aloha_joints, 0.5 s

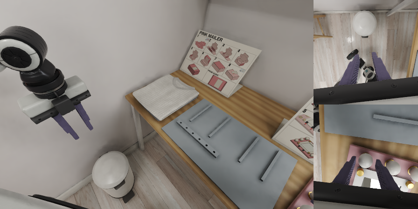R joints 37 95 -63 121 -100 66 -23, 301 -436 71, 0 0 -100, 79 -62 0, 56. L joints 101 77 -93 133 97 -94 -64, 319 303 224, 0 0 -100, 86 -51 0, 36. Torso joints 377. Base. Camera 148 19 587, 67 16 -73, 23 -97 0
[1.771, 1.351, -1.625, 2.324, 1.700, -1.644, -1.123, 0.28, 0.649, 1.657, -1.098, 2.106, -1.747, 1.147, -0.402, 0.43, 0.377, 0.000, 0.000, 0.000]

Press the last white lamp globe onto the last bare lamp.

[1.771, 1.351, -1.625, 2.325, 1.699, -1.644, -1.123, 0.28, 0.731, 1.765, -0.985, 2.134, -1.576, 1.287, -0.487, 0.50, 0.377, 0.000, 0.000, 0.000]
